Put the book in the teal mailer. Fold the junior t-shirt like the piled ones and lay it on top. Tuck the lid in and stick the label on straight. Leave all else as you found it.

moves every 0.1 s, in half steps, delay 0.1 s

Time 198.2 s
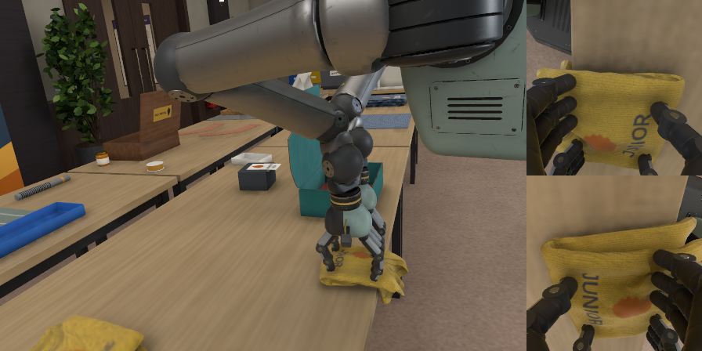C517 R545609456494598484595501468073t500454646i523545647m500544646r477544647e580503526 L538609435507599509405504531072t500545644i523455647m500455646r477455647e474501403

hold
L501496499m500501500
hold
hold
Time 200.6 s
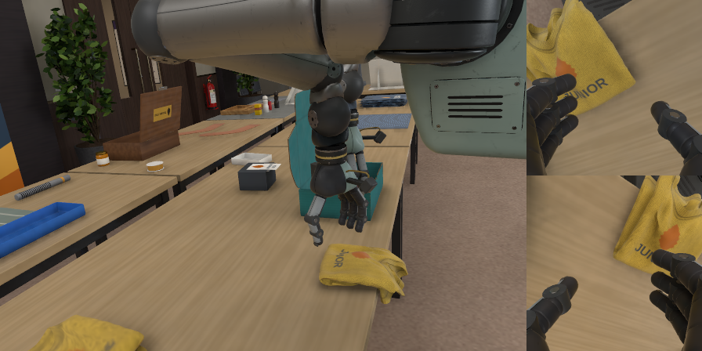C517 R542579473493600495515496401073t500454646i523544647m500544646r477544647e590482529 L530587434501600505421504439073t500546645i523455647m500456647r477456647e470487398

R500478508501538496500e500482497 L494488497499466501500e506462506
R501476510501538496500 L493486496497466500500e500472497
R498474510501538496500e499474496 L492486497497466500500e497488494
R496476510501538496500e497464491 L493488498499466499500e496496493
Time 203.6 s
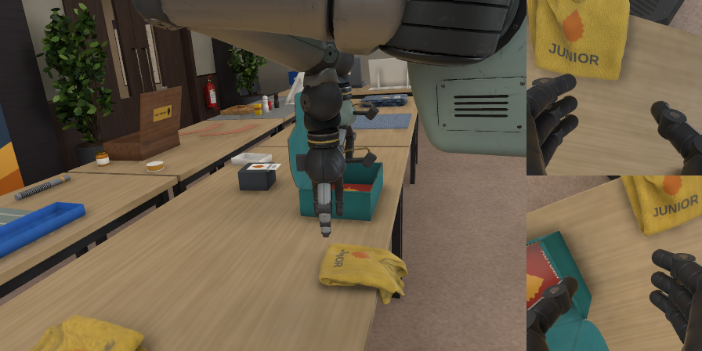C517 R544565484500600501441501419073t500454646i523544647m500544646r477544647e593466530 L526581433500600500479500402073t500546645i523455647m500456647r477456647e473476396

L492498489 B498493502
L492500489 B498493502
L490500487 B499492502
L489498486500502500500 B499491502
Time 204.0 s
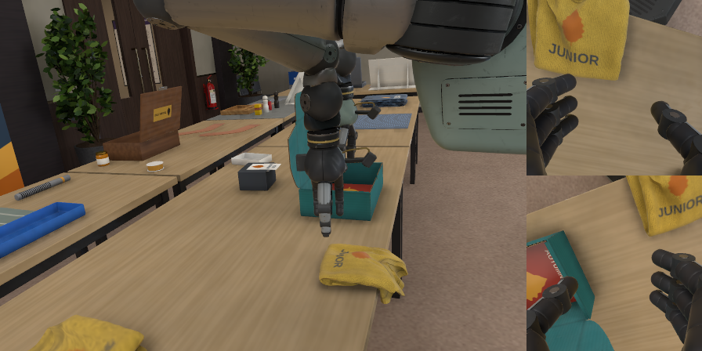C517 R545565486500600500441501419073t500454646i523544647m500544646r477544647e594466532 L526581433500600500479500402073t500546645i523455647m500456647r477456647e473475395

L488498487 B498491502
L489500488 B498491502
L489500486 B498490503
L488498484 B498489503
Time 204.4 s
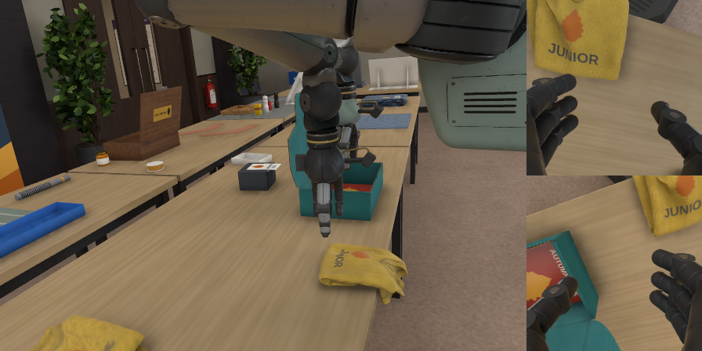C517 R547566488500600500442501419073t500454646i523544647m500544646r477544647e596466534 L526581433500600500479500402073t500546645i523455647m500456647r477456647e474475393

L486498486500502500500 B498489503
L486500486 B498489503
L485500484 B498489503
L486498483 B498489503
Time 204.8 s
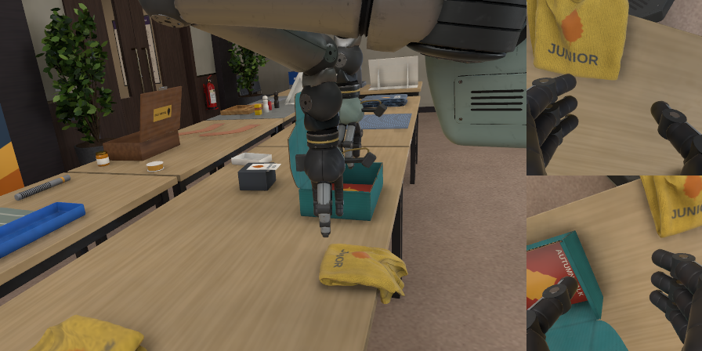C517 R550565491500600501443501418073t500454646i523544647m500544646r477544647e599466538 L526581433500600500479500402073t500546645i523455647m500456647r477456647e476475391

L486498483e495492480 B498488503
L486498483500502500500 B498487503
L485498484 B498487503
L483500483 B498487503
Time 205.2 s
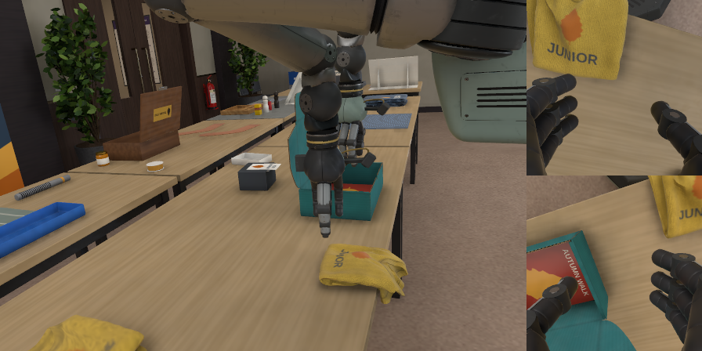C517 R553565494500600501443501418073t500454646i523544647m500544646r477544647e601466541 L526580433501600500479500402073t500546645i523455647m500456647r477456647e478474389

L482500481500502500500 B497487503
L482498481 B497486504
L482498481 B498486504
L482498481500502503500 B498485504
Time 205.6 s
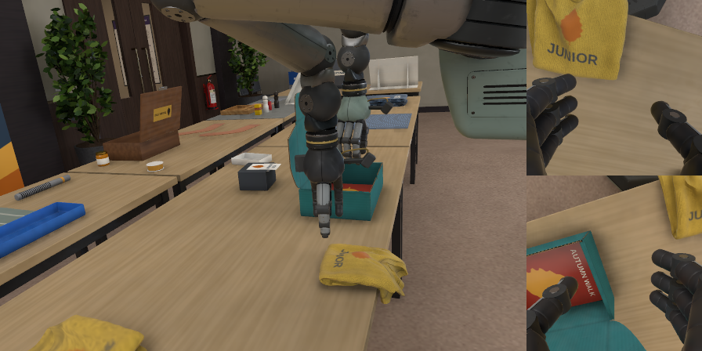C517 R556565498500600501444501417073t500454646i523544647m500544646r477544647e604466546 L526581433501600500479500402073t500546645i523455647m500456647r477456647e481474386

L482500481 B497485503
L482500481500502500500 B497485504
L483498480 B497485504
L479498478500502500500 B497485504
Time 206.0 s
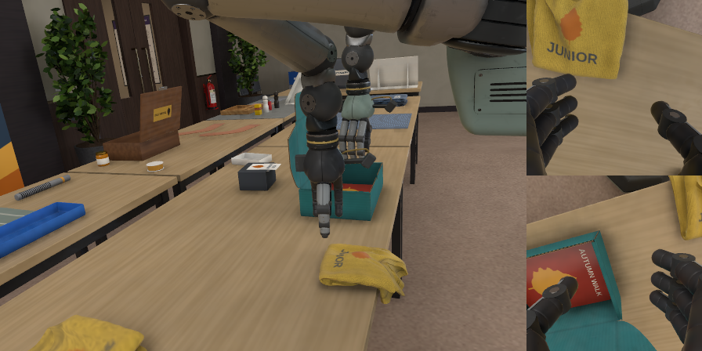C517 R559566502500600500445501416073t500454646i523544647m500544646r477544647e606466550 L526581433500600500479500402073t500546645i523455647m500456647r477456647e485474383

L479500478 B497485504
L481498480 B498484504
L481498480500502500500 B497484504
L481498480 B497484504
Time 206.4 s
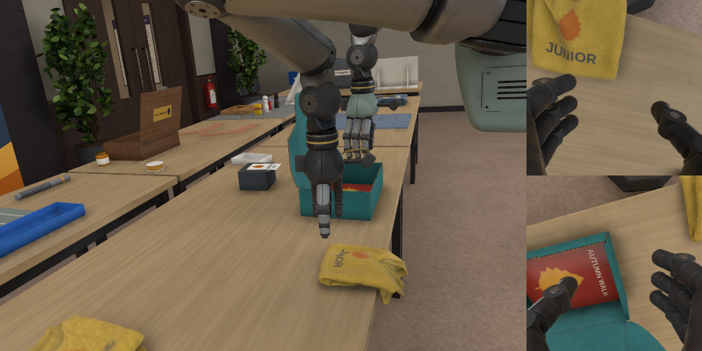C517 R563565506500600501446501416073t500454646i523544647m500544646r477544647e609466555 L526580432500600500479500402073t500546645i523455647m500456647r477456647e489475379

L481498480e503494472 B497484504
L479498478500502500500 B497483504
L479500478 B497483504
L479500478 B497483504
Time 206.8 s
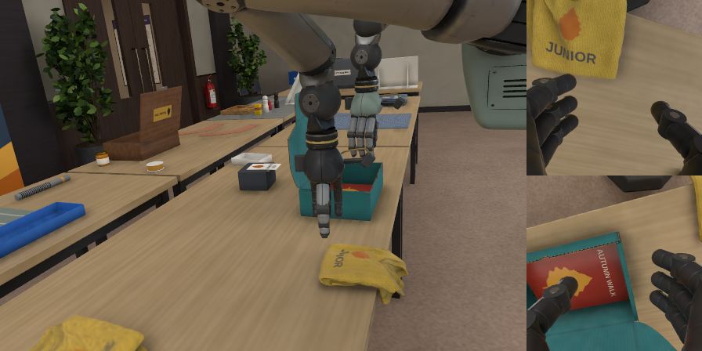C517 R567565511500600501447501415073t500454646i523544647m500544646r477544647e613466560 L525580432501600500479500402073t500546645i523455647m500456647r477456647e495474375

L479498478499502501500 B497483504
L479498478 B497483505
L479498478501502501500 B497483505
L478500477 B497483504
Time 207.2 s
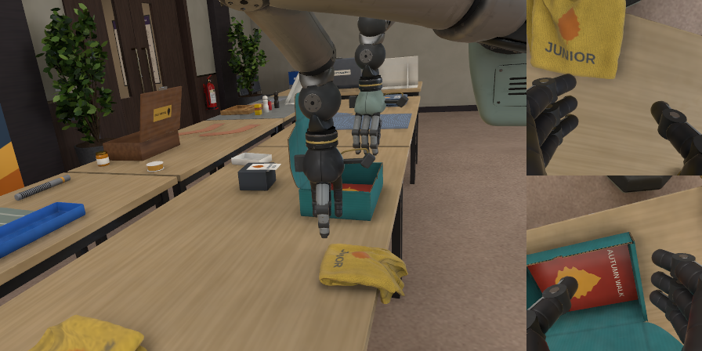C517 R570565516500600501448501414073t500454646i523544647m500544646r477544647e616466566 L525580432500600500479500402073t500546645i523455647m500456647r477456647e501474372

L478500477500502500500 B497482504
L478498480 B497482504
L478498480 B497482505
L479498478500502500500 B497482505
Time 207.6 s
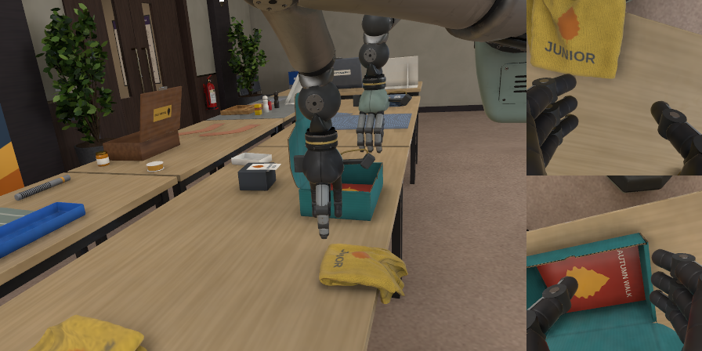C517 R574565521500600501449501414073t500454646i523544647m500544646r477544647e619466571 L525581432500600500479500402073t500546645i523455647m500456647r477456647e509475369

L479498478 B497483504
L479498478499502501500e507496482 B497483504
L478500477e507496482 B496483505
L479500478500502500500e509500478 B496482505
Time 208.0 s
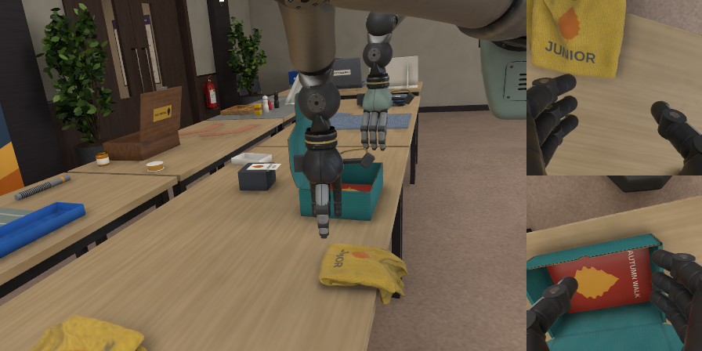C517 R578565526500600501451501413073t500454646i523544647m500544646r477544647e622466577 L525580432500600500479500402073t500546645i523455647m500456647r477456647e516476367

L479498478 B497482504
L479498478500502500500 B497482504
L478498480 B497483504
L478498480500502500500 B497483505
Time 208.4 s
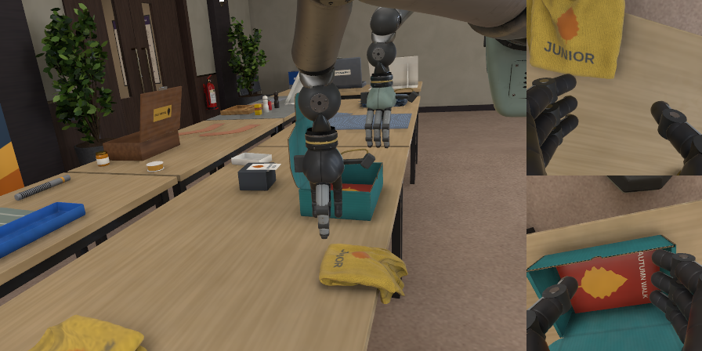C517 R582565531500600501452501412073t500454646i523544647m500544646r477544647e625466583 L525581432501600500479500402073t500546645i523455647m500456647r477456647e525476365

L479498478 B497483505
L479500478499502501500 B497482504
L479498478 B497483504
L481498480501502501500 B497483504
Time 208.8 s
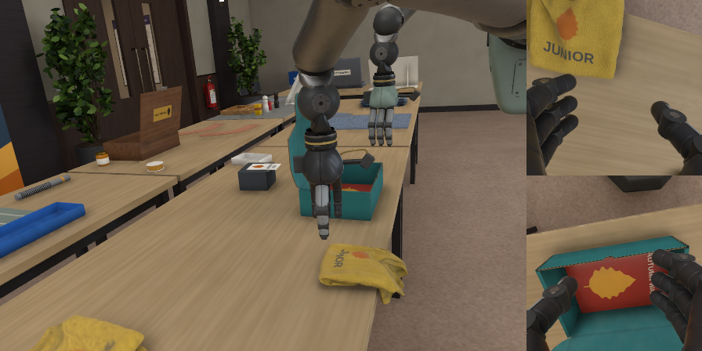C517 R585565536500600501453501412073t500454646i523544647m500544646r477544647e628466589 L525581431501600500479500402073t500546645i523455647m500456647r477456647e533477366

L479498478501502501500 B497483504
L479498478 B497483504
L479498481 B497483505
L481500480500502500500 B497484505
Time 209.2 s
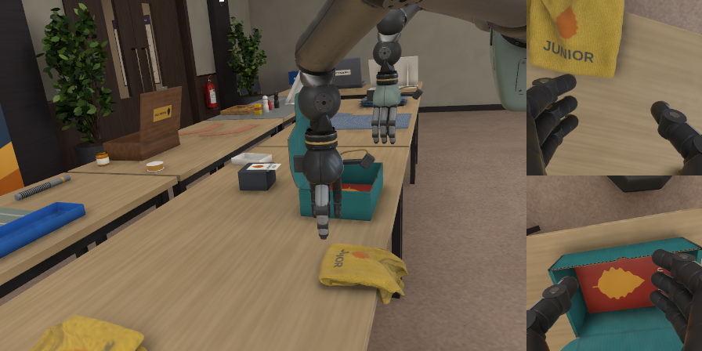C517 R589565541500600501454501411073t500454646i523544647m500544646r477544647e631466594 L525580431500600500479500402073t500546645i523455647m500456647r477456647e541478366

L482500481 B497484504
L482498481500502500500e503494497 B497484503
L481498480 B497484504
L481496483499502501500 B497484504
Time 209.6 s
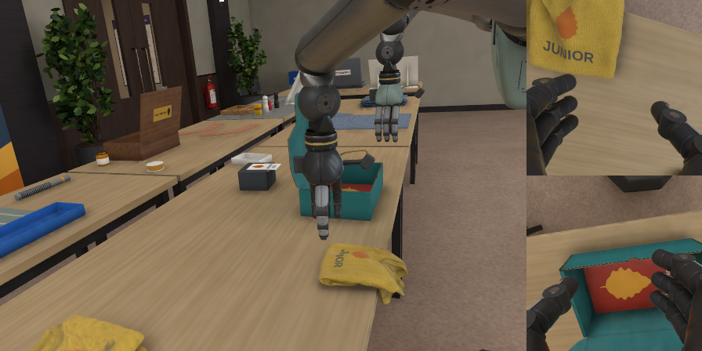C517 R592565546500600501455501411073t500454646i523544647m500544646r477544647e633466600 L525581431500600501479501402073t500546645i523455647m500456647r477456647e548479368

L482498481 B497484504
L483498483 B498485504
L483498483500502500500 B498486504
L482498481 B497485504
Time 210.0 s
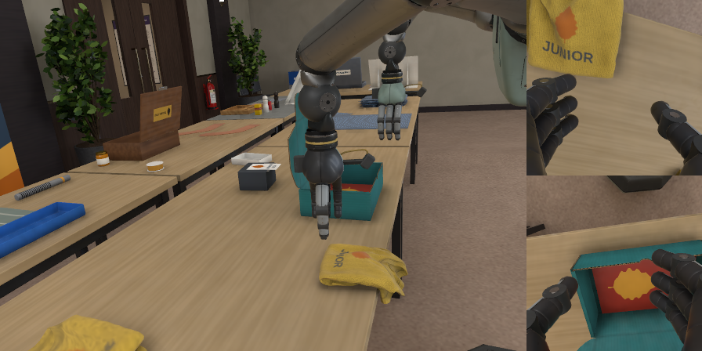C517 R595565551500600501456501410073t500454646i523544647m500544646r477544647e636466605 L525581431500600500479500402073t500546645i523455647m500456647r477456647e554479370

L482498481 B497485504
L485498484 B498486503
L485498484500502500500 B498487503
L485500484 B497487503
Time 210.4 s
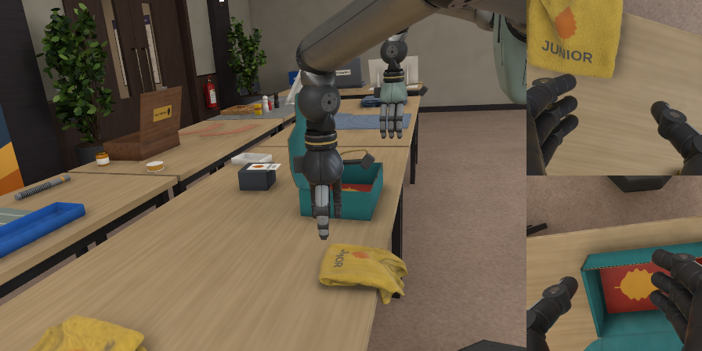C517 R598565555500600501457501410073t500454646i523544647m500544646r477544647e638466610 L525580431500600500479500402073t500546645i523455647m500456647r477456647e560479373

L485498484 B497487504
L485498484 B498487503
L486498486499502501500 B498487503
L488498487 B498488503
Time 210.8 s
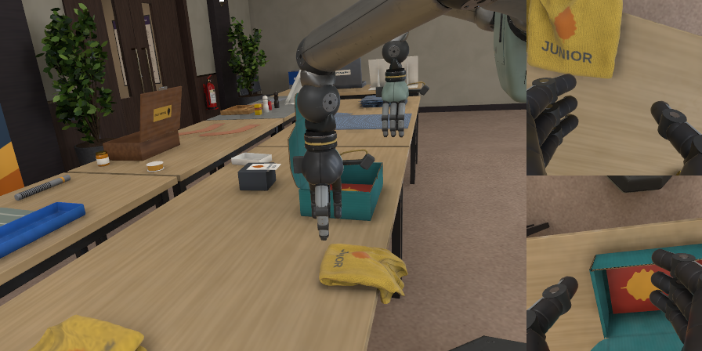C517 R600565559500600501458501409073t500454646i523544647m500544646r477544647e640466614 L525581431501600500480500402073t500546645i523455647m500456647r477456647e565480376

L488496487 B498489503
L488498487501502501500 B498489503
L486498486 B498489503
L488498487 B498489503
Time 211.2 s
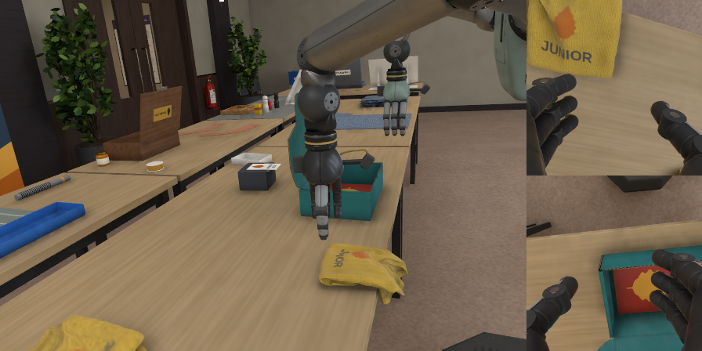C517 R602565563500600501459501409073t500454646i523544647m500544646r477544647e641466618 L525581431500600500479500402073t500546645i523455647m500456647r477456647e569480379

L489498488 B498490502
L490498490 B498490502
L490498490500502500500 B498491502
L490498490 B498491503
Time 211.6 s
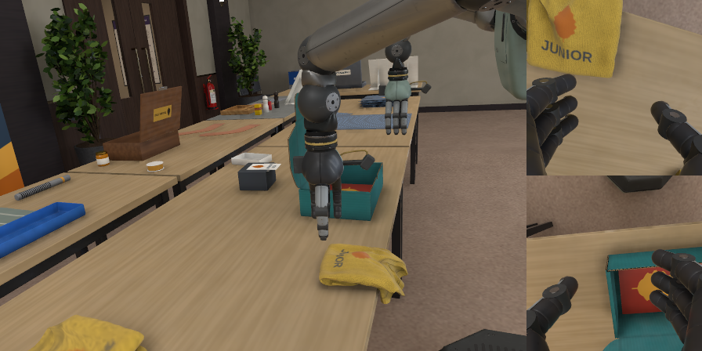C517 R604565566500600501460501408073t500454646i523544647m500544646r477544647e643466622 L525581431500600500479500402073t500546645i523455647m500456647r477456647e572480381

L492498491 B499491503
L492498489 B499492502
L492498491 B499493502
L493498493e494492508 B499493502
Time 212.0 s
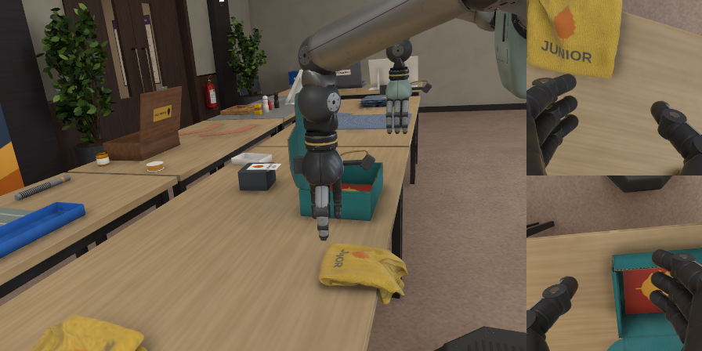C517 R606565569500600501460501408073t500454646i523544647m500544646r477544647e644466625 L525581430500600501479501402073t500546645i523455647m500456647r477456647e575481384

L495498491500502500500 B499493502
L493496493 B498494501
L494496494 B498494501
L497498494 B499494501
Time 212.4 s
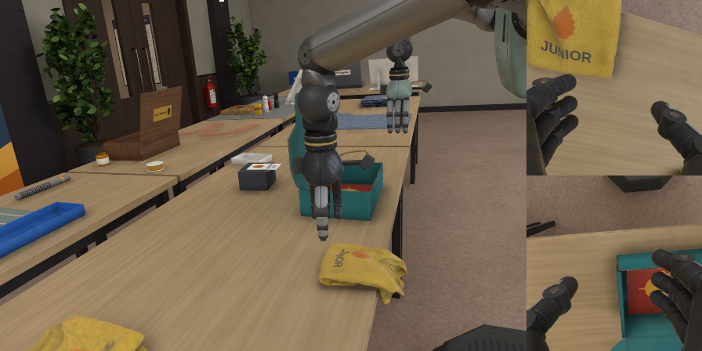C517 R607565571500600501461501408073t500454646i523544647m500544646r477544647e645466627 L525581430500600501479501402073t500546645i523455647m500456647r477456647e577480386

L497498494 B500495502
L496498496 B499496501
L496498496 B499496501
L499498496 B499496501
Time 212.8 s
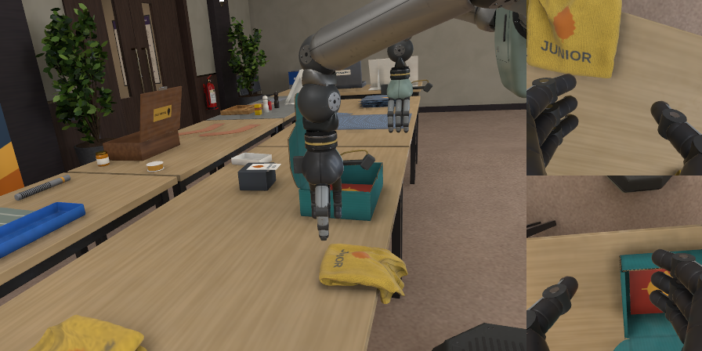C517 R608565573500600501461501408073t500454646i523544647m500544646r477544647e646466629 L525581430500600500479501402073t500546645i523455647m500456647r477456647e579480388

L500498497 B500497501
L499498499 B500498500
L499498499 B500498500
hold
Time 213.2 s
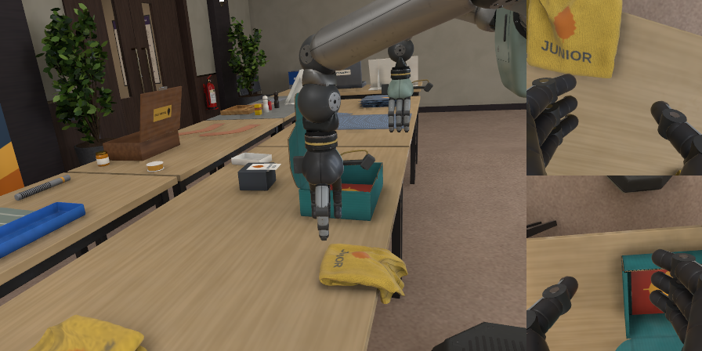C517 R609565574500600501461501408073t500454646i523544647m500544646r477544647e646466630 L525581431500600501479501402073t500546645i523455647m500456647r477456647e579480389

L501498499 B500499501
hold
hold
hold
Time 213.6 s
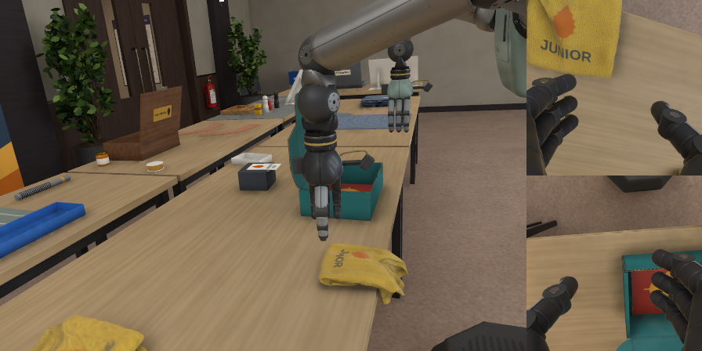C517 R609565574500600501462501408073t500454646i523544647m500544646r477544647e646466630 L525581430500600501480501402073t500546645i523455647m500456647r477456647e580480390

hold
Le499516499
Le500530494
Le500532494
Le499526499
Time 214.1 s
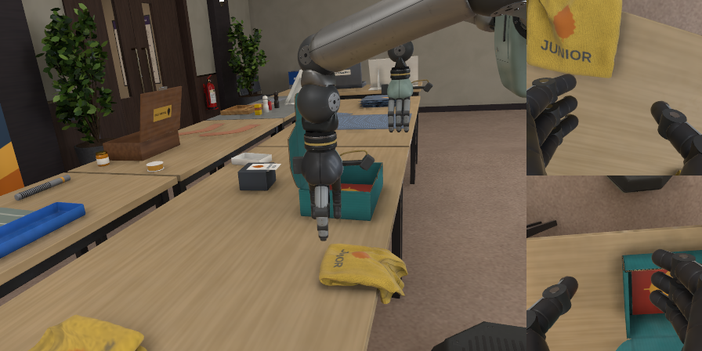C517 R609565574500600501462501408073t500454646i523544647m500544646r477544647e646466630 L525581430500600501480501402073t500546645i523455647m500456647r477456647e580483389

Le499526499
Le499526499
Le497524500
Le499524504
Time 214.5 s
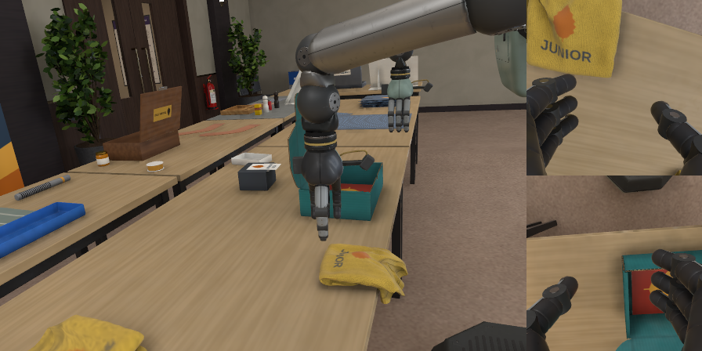C517 R608565574500600501462501408073t500454646i523544647m500544646r477544647e646466630 L524581430500600501480501402073t500546645i523455647m500456647r477456647e581489387

Le497524503
L504498501501498501500
L510498502506494500500
L517498500511488503500
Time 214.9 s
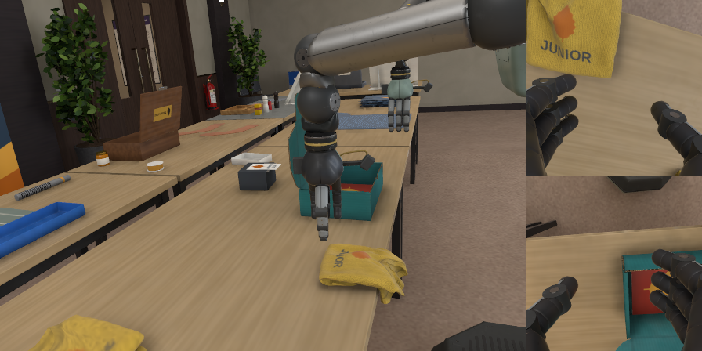C517 R608565574500600501462501408073t500454646i523544647m500544646r477544647e646466630 L525581430500600501480501402073t500546645i523455647m500456647r477456647e581493387

L525500500517482503500
L530502499521478505500
L530504499521478505500
L530506499521478505500
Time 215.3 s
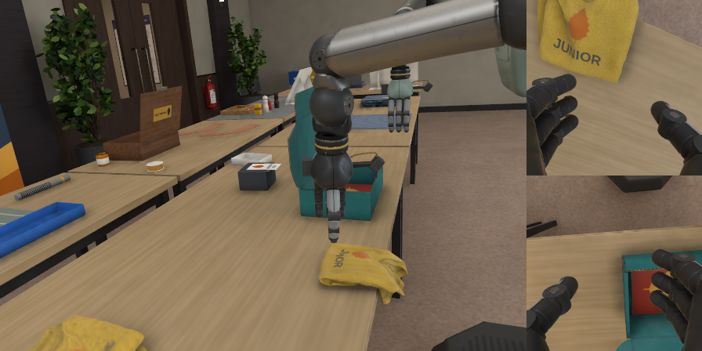C517 R609565574500600501462501408073t500454646i523544647m500544646r477544647e646466630 L529581430497599512492512401073t500546645i523455647m500456647r477456647e589493380

L530506499521478505500
L530504499523478503500
L533504499523478503500
L533506499523478506500
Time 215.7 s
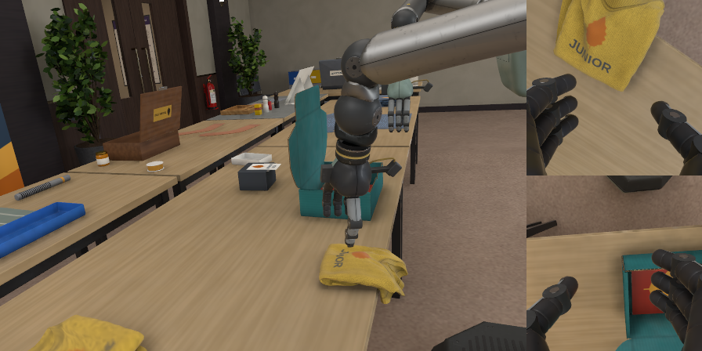C517 R609565574500600501462501408073t500454646i523544647m500544646r477544647e646466630 L535583430491596526508527404073t500546645i523455647m500456647r477456647e601493372

L533504499523478506500
L531504498523476503500
L530504499523478503500
L530504499521478505500
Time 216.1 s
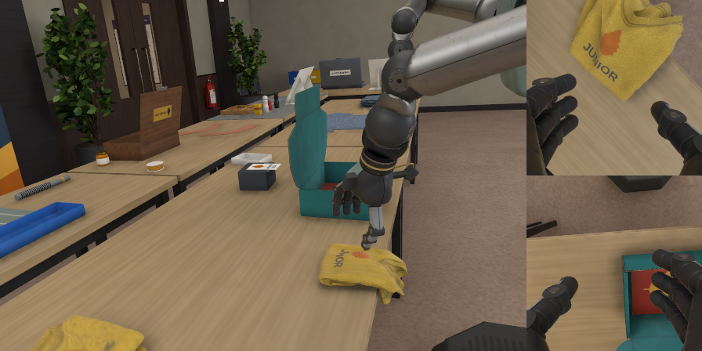C517 R609565574500600501462501408073t500454646i523544647m500544646r477544647e646466630 L541584430483590539523543412073t500546645i523455647m500456647r477456647e614491366

L531502501521478505500
L534502501521478505500
L532502502523478506500
L531508501523478506500
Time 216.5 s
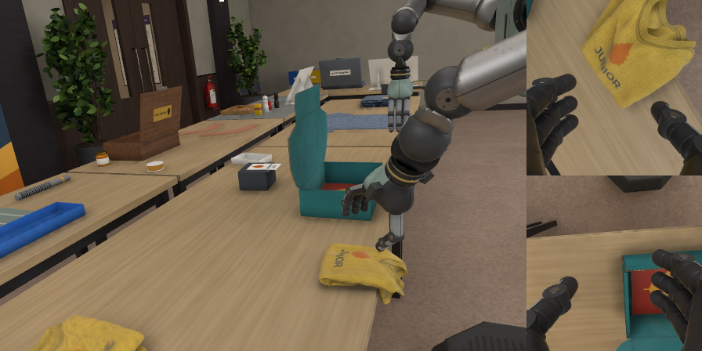C517 R609565574500600501462501408073t500454646i523544647m500544646r477544647e646466630 L547585430473583549535556425073t500546645i523455647m500456647r477456647e626489363

L532516502520478512500
L532522502518478516500
L535526502517480517500
L535528502515480519500
